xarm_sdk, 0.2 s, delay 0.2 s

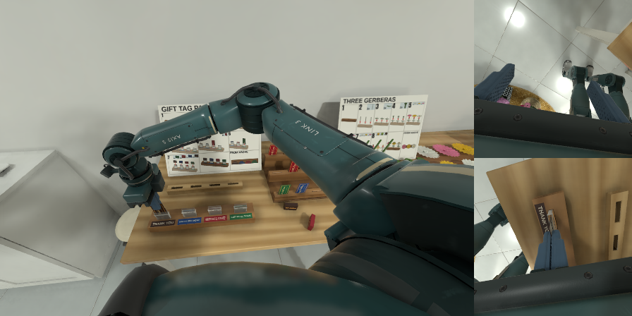R 446 52 111, -2 1 -100, 92 -38 -2, 0. L 352 378 213, 0 0 -100, 0 -100 0, 110. Base. Head -28 42. Camera 103 -39 535, 65 -35 -67, -47 -88 0
right.set_servo_cartesian([445.6, 52.2, 110.6, -178.6, 0.0, 67.4])
right.set_gripper_position(0)
left.set_servo_cartesian([351.7, 378.2, 212.9, 179.9, -0.1, 0.0])
left.set_gripper_position(850)
base.move(0.0, 0.0, 0.0)
head.move(-28.1, 42.1)

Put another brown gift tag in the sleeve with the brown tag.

right.set_servo_cartesian([445.5, 52.2, 101.9, -178.6, 0.0, 67.3])
base.move(-0.1, 0.0, 0.0)
